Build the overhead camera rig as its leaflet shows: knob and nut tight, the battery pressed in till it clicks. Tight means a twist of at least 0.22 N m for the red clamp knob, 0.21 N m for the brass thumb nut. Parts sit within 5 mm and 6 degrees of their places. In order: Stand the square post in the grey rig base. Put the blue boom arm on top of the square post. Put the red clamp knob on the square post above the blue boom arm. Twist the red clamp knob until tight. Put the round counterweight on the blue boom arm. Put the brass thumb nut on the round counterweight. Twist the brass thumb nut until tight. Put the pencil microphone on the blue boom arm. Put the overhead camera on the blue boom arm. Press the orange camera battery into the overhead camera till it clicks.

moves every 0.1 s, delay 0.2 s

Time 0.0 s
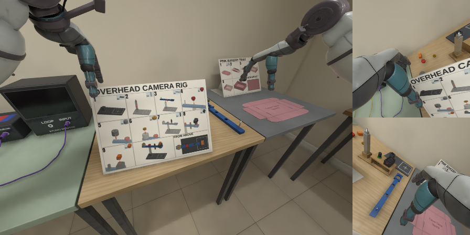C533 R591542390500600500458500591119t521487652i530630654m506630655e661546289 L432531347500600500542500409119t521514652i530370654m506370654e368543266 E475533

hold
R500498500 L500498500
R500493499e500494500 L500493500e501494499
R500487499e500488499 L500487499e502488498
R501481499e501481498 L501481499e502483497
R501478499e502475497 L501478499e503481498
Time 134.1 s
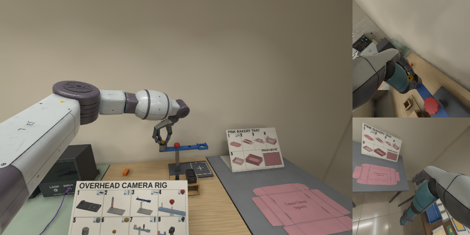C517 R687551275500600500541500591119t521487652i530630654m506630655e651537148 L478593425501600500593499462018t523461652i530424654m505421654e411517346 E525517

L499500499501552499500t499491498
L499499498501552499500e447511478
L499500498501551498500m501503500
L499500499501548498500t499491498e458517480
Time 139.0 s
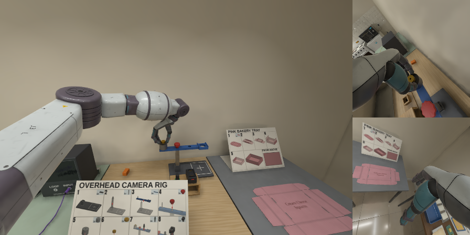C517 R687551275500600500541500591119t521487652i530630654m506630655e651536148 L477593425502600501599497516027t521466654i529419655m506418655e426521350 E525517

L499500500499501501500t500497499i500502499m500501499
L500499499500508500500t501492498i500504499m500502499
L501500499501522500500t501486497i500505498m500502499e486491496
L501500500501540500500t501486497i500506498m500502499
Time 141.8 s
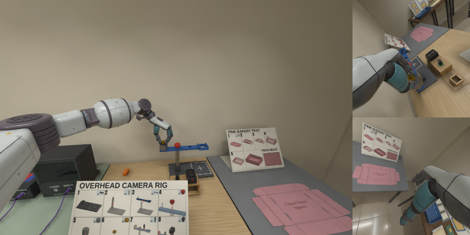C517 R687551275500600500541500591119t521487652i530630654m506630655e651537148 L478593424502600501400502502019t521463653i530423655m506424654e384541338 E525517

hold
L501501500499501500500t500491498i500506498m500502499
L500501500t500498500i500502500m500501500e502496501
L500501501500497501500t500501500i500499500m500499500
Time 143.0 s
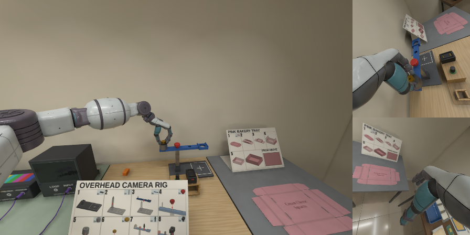C517 R687550275500600500541500591119t521487652i530630654m506630655e652536148 L478593424501600500416501445031t522469653i530416654m506418654e374535331 E525517

L500500501501467500500t500499500
L500500501500466500500
L500499501500463500500m500501500
L500500501500461501500
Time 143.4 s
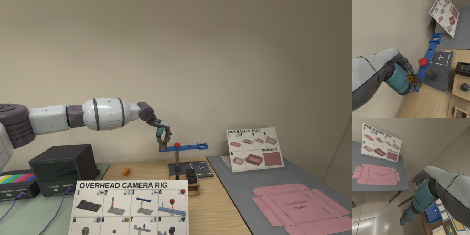C517 R687551275500600500541500591119t521487652i530630654m506630655e652536148 L478593424502600500452501412035t522469653i530415654m506414654e374531331 E525517

L500500501500458501500
L500500502500453501500m500500501e535487519
L500500502499449502500
L500500502499448502500e552487524
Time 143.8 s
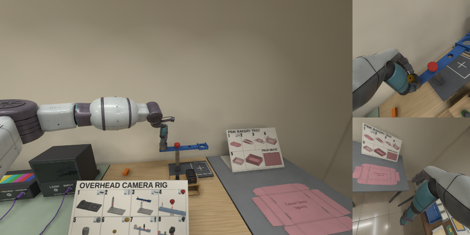C517 R687551275500600500541500591119t521487652i530630654m506630655e652536148 L478593424503600500510500401033t522469653i530415654m506415654e384527336 E525517

L500501501499448502500
L499501501499447502500e553495520
L499501501499447502500
L499501500498448502500e554496515
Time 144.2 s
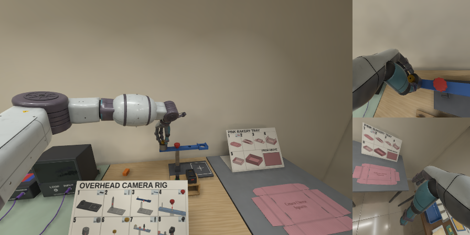C517 R687551275500600500541500591119t521487652i530630654m506630655e651536148 L478593425503600501577498436033t522469653i530415654m506415654e404524345 E525517

L499501500498448501500t500498500i500503500m500503500e553490511
L499500500498448501500t500494500i500506500m500506500e550489507
L500500500498458501500t500491500i500509500m500501500
L500500500499478501500t500496500i500505500m500497500
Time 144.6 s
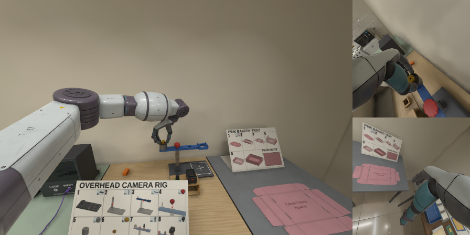C517 R687551275500600500541500591119t521487652i530630654m506630655e651536148 L477593425503600501600497508031t522468653i530417654m506417654e424521350 E525517

L500500500499496501500t500501500i500502499m499500500e507500501
L500500500500505500500t501498499i500504499m500503500
L501500500500515500500t501496499i500504499
L501500500500533500500t500494498i500503499m500503499e480487494
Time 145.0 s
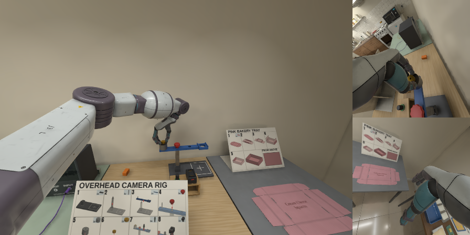C517 R687551275500600500541500591119t521487652i530630654m506630655e652536148 L477593425501600501594498535026t521465653i530420655m506417654e429522350 E525517

L501500500501547500500t500494499i500504499m500503500
L501500499501551500500t500494499
L500499499501552500500t499493499i500505499m500503500
L501499499501552499500t499491498i499506499m500503499
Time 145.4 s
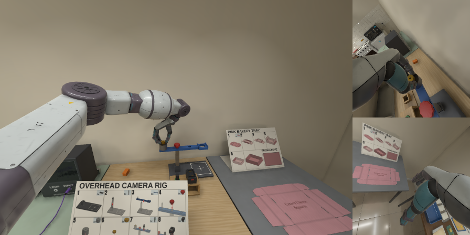C517 R687551275500600500541500591119t521487652i530630654m506630655e651537148 L477594425501600500598499483019t523462653i530423654m506422654e416517347 E525517

L501499499501552499500t500490497i499507498m500504498e446502481
L500500499501552499500t500490497
L500500498501551499500i500507498m500504499e446512478
L499500498501550498500e451513478
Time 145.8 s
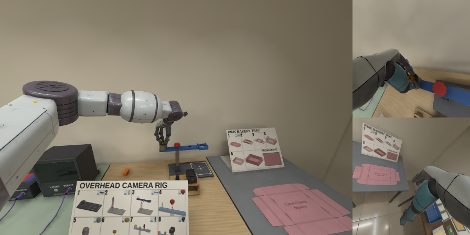C517 R687551275500600500541500591119t521487652i530630654m506630655e652537148 L478593425500600500558500419018t522461653i529424654m506423654e396517340 E525517

L499500499501548498500
L499499499501544498500
L499499500501540498500e475514487
L499500501500537498500
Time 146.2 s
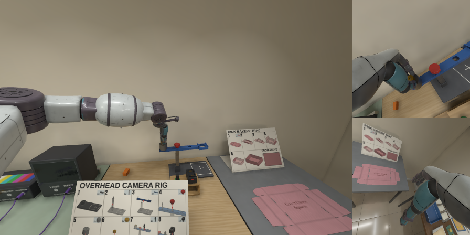C517 R687551275500600500541500591119t521487652i530630654m506630655e652537148 L478593424500600500490500401018t522462653i530424654m505423654e379524332 E525517

L499499500500535499500
L499499500500533499500e494510498
L499500501500532499500
L500500501500533499500e501525506
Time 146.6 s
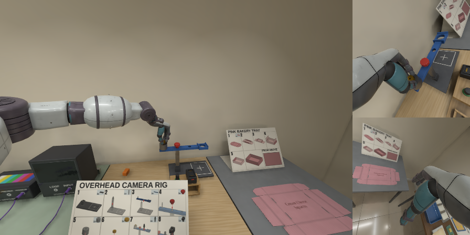C517 R687550275500600500541500591119t521487652i530630654m506630655e652536148 L478593424500600501440500420018t522462653i530424654m505423654e374528330 E525517

L499500500500533499500
L499501500499534499500
L500500500499537500500
L500500500500539500500
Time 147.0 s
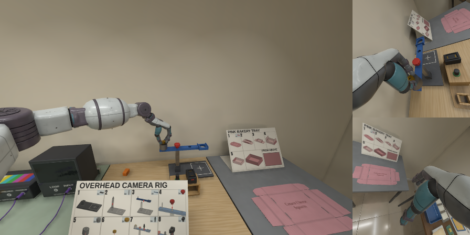C517 R687551275500600500541500591119t521487652i530630654m506630655e652537148 L478593424501600501409501458018t522462653i530424654m505423654e377537333 E525517

L501500500500528499500
L501500500499512500500
Lt499489497
hold
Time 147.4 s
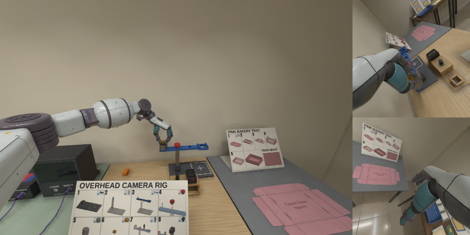C517 R687551275500600500541500591119t521487652i530630654m506630655e651537148 L478593424502600502400502502018t523462653i530425654m505424654e384541338 E525517

hold
L500501501500501500500t499492498i500504499
Lt500496499i500502499m500501499
L500500500499498500500t501500500i500499500m500499500
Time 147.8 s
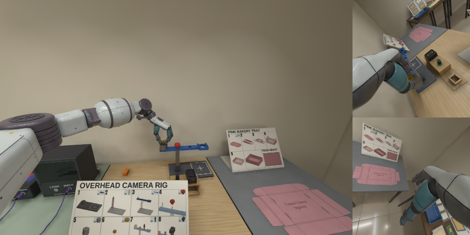C517 R687551275500600500541500591119t521487652i530630654m506630655e652537148 L478593424501600501400501502017t522462653i530425654m505423654e385541339 E525517

L500500500499492500500t500501500e494495496
L500500500500479500500i500499500m500499500
L501500500500468500500i500499500m500499500
L501500500500464499500t500501500i500497500m500498500e478490485
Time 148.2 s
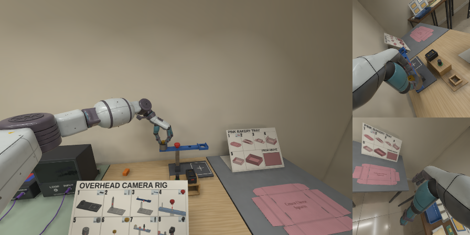C517 R687551275500600500541500591119t521487652i530630654m506630655e652537148 L477593424501600500400501498020t522464653i530424654m505423654e384540338 E525517

L501499500500465499500t500505500i500492500m500493500
L501499501501466499500t500506500i500491501m500493500
L501499501501467500500t500504500m500495500
L501499500500468500500t499501500i500498500m500499500e497485495
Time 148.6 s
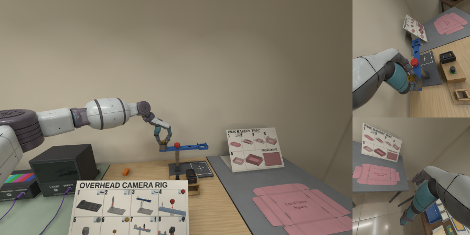C517 R687550275500600500541500591119t521487652i530630654m506630655e652537148 L478593424501600500417501445028t522467653i530419654m505418654e374535331 E525517

L501500500500468500500e501490499
L501500500501467500500i500501500
L501501501500464500500
L501499501500462501500
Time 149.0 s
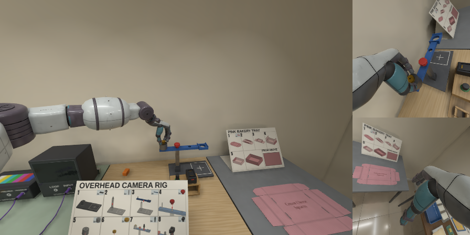C517 R687551275500600500541500591119t521487652i530630654m506630655e652536148 L478593424502600500452501412034t521469653i530415654m505415654e374531331 E525517

L501500501500459501500e525487514
L500500502500453501500
L500500502499449501500e543487522
L500500502499448502500
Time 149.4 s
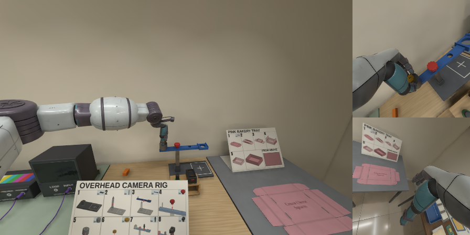C517 R687551275500600500541500591119t521487652i530630654m506630655e652536148 L478594424503600500509500400033t521469653i530416655m505415654e383527336 E525517

L500500502499448502500e553489522
L500501501499448502500
L499500500498448502500
L500500499498448502500e555497516
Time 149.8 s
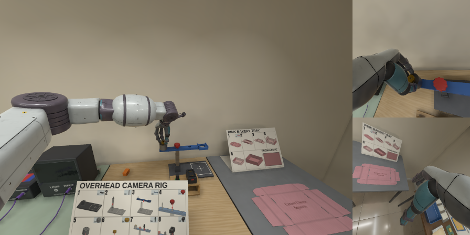C517 R687551275500600500541500591119t521487652i530630654m506630655e651536148 L478593425504600501576498435033t521469653i530416655m505415654e403524345 E525517

L500501500498448502500t500498500i500503500m500502500e556490512
L500500500498448501500t500494500i500505500m500505501e554488509
L500499500498456501500t500491500i500505500m500508501
L500499500499476501500t500496500i500499500m500504500
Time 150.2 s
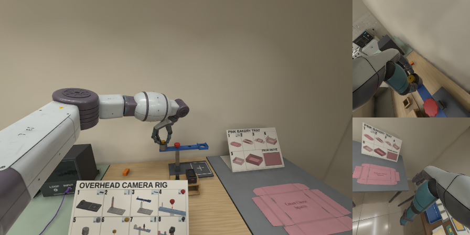C517 R687551275500600500541500591119t521487652i530630654m506630655e652536148 L477594425502600501600497506031t521468653i530417655m505417654e424521350 E525517

L499501499499495501500t500497500i500498500m500505500e507500501
L499500499499504500500i500503499m500501499
L500500499500514500500t501494498i500507498m500502499
L501499501501531500500t501489497i500510498m500502499
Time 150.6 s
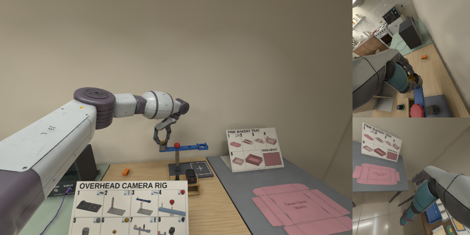C517 R687551275500600500541500591119t521487652i530630654m506630655e651536148 L477593425501600501594498534022t521464653i530418655m505424654e429521350 E525517

L501500500501546500500i500506499e467484490
L501499499501551500500i500506499m501503499
L501499499501552500500m501504499
L500499499501552500500t500491498
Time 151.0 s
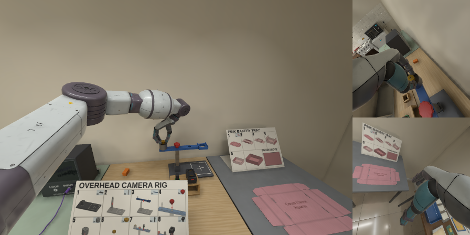C517 R687551275500600500541500591119t521487652i530630654m506630655e651536148 L477593425501600500599499485018t522461653i530423654m505424654e417516347 E525517

L501499499501552499500
L501500499501552499500e445508480
L501500498501552499500
L500500498501551499500e451512478
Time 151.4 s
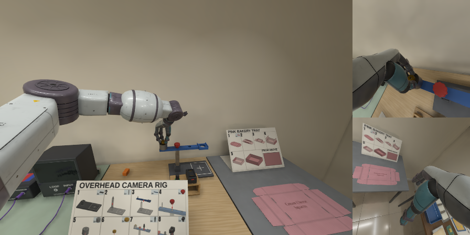C517 R687551275500600500541500591119t521487652i530630654m506630655e652537148 L478593425500600500561499420017t522461653i530423654m506424654e396517340 E525517

L500500498501549498500
L501500499501545498500
L500500499501541498500e475513487
L500500500500537498500
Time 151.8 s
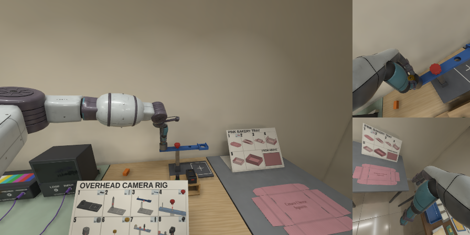C517 R687551275500600500541500591119t521487652i530630654m506630655e652537148 L478593424500600500491500400017t522462653i530423654m506424654e379524333 E525517

L500500499500534498500
L500500499500533499500
L500500499500533499500
L501500500500533499500e501525506
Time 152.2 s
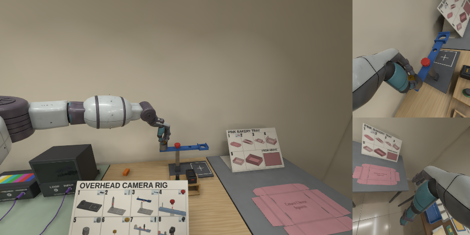C517 R687551275500600500541500591119t521487652i530630654m506630655e652537148 L478593424501600501441501419017t522462653i530424654m506424654e374528330 E525517

L500500500500533499500
L499501500500534500500
L500500500500537500500
L501500500499539500500
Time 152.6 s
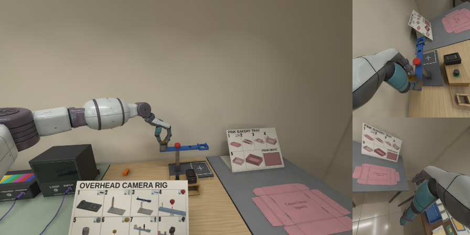C517 R687551275500600500541500591119t521487652i530630654m506630655e652537148 L478593423501600501413501451017t522462653i530424654m506424654e375535332 E525517

L501500500499529500500
L502500500499513500500
L501500499e505498503
Lt498490497e502496501
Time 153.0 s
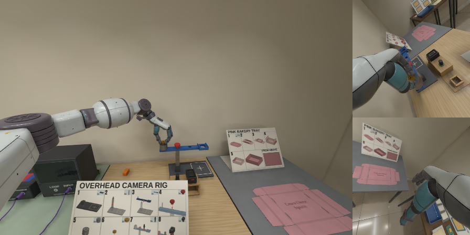C517 R687551275500600500541500591119t521487652i530630654m506630655e651536148 L478593423502600501400502502017t523462653i530424654m506424654e384541338 E525517

hold
hold
L501500500500501500500t500496499i500502499m500502499
Lt501500500i500499500m500501500
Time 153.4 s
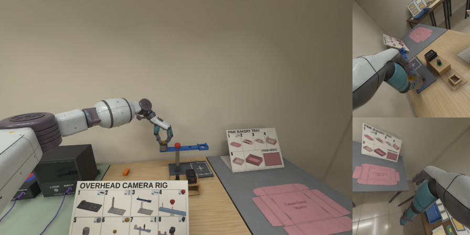C517 R687551275500600500541500591119t521487652i530630654m506630655e652537148 L478593424502600500400502502017t522462653i530424654m506424654e385540339 E525517

L500500501500499500500t501500500m500499500
L500500501500495500500t501500500i500499500
L501501500500485500500t500500499i500499500m500498500
L501501500500472500500t500501500i500498500m500498500
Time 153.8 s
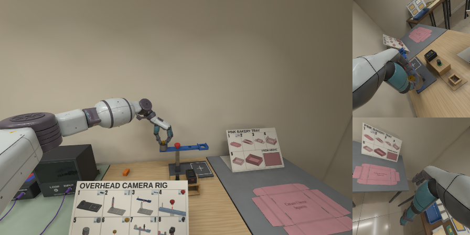C517 R687551275500600500541500591119t521487652i530630654m506630655e652537148 L478593424502600501400502501020t522464653i531423654m506424654e384540338 E525517

Re500501500 L501500500500464500500t500504500i500494500m500494500e477489484
L501500499500464499500t500504500i500492501m500491500
L501500499500466499500t500504500i499493501
L500500500500467499500t500501500i499498500m500497500e490487491
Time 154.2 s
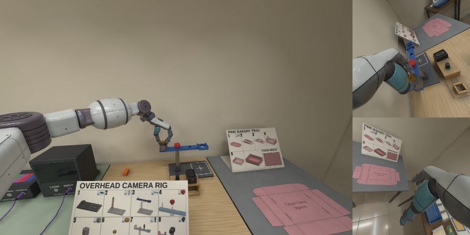C517 R687551275500600500541500591119t521487652i530630654m506630655e652537148 L478594424501600500406501467025t522467653i531421654m506421654e378538334 E525517

L501500501500467500500
L500499501501467500500t500499500i500501500
L500502501501466500500
L500499501500465500500
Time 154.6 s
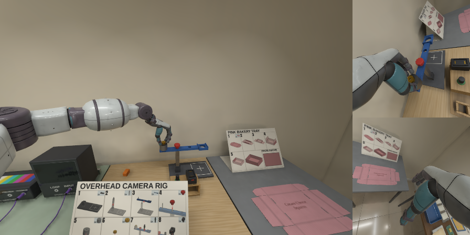C517 R687552276500600500541500591119t521487652i530630654m506630655e652537148 L479594424502600499438500422034t522469653i530415654m506415654e374533331 E525517

L500499501500462501500
L501499502500459501500
L501500502500455501500e532486517
L500500502500451501500
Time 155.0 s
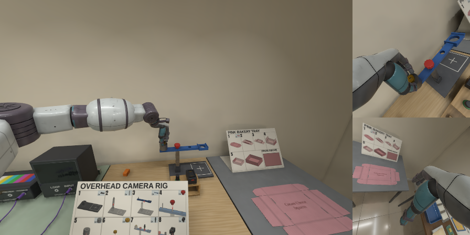C517 R687552276500600500541500591119t521487652i530630654m506630655e652537148 L478594425502600500487500401033t522469653i530415655m506415654e379530334 E525517

L500499502499448502500e547487522
L500499502499447502500
L499500501499448502500e555493522
L498501500499448502500
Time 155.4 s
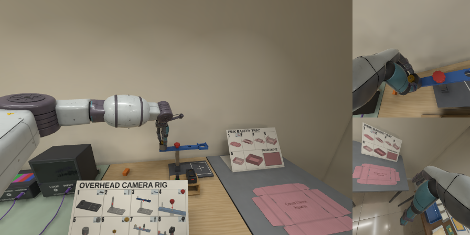C517 R687550275500600500541500591119t521487652i530630654m506630655e651536148 L478593425504600500557498418033t522469653i530415655m506415654e397524342 E525517

L499499500498448502500e553500517
L499501500498448502500t500499500i500502500m500501500e556491513
L499500500498448502500t500495500i500505500m500505500e554486508
L499499500498451501500t500492500i500508500m500508500e545494506
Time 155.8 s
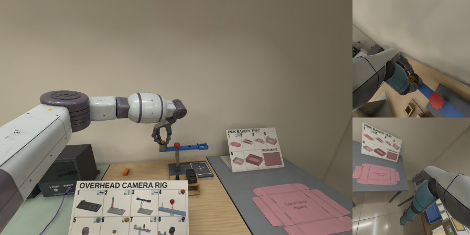C517 R687551275500600500541500591119t521487652i530630654m506630655e652536148 L477593425503600501598497481033t522469653i530416655m506415654e418523349 E525517

L500498500499470501500t500489500i500510500m500510501
Lt500498499i500502499m500499500
L498501499499502501500t501496498i500502498m500497499
L499500499500509500500t501489497i500508498m500502499
